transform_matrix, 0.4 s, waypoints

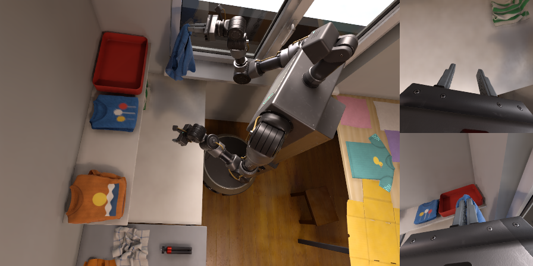R 590 -62 614, 89 34 -31, 35 -94 0, 4. L 410 285 220, 47 4 -88, 8 -100 0, 50. Base. Camera 235 658 1434, 6 -35 -93, -84 -52 14
right matrix: 0.291 0.353 0.889 0.590 0.112 -0.936 0.335 -0.062 0.950 0.002 -0.312 0.614; gripper: 0.004
left matrix: 0.880 0.082 0.468 0.410 0.071 -0.997 0.041 0.285 0.470 -0.003 -0.883 0.220; gripper: 0.050
base: 0.000 0.000 0.000

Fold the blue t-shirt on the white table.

right matrix: 0.290 0.353 0.889 0.591 0.112 -0.935 0.335 -0.062 0.950 0.002 -0.311 0.614; gripper: 0.006
left matrix: 0.880 0.079 0.468 0.410 0.069 -0.997 0.039 0.285 0.470 -0.002 -0.883 0.220
base: -0.023 0.000 0.000
